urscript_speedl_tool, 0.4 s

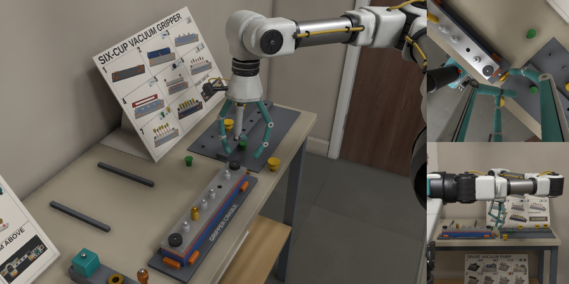R 51 596 766, -5 99 -16, 28 17 95, 64, tips 0 39 166, 32 19 199, -33 19 200. Base. Camera 659, -1 59 81, 100 2 0

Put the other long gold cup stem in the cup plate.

speedl(in_tool([-0.003, 0.012, 0.036, 0.05, 0.05, 0.31]), a=5)
rq_move(155)
set_thumb([0.000, 0.014, -0.013])
set_index([0.000, 0.000, 0.000])
set_middle([0.000, 0.000, 0.000])
set_base([0.000, 0.000, 0.000])
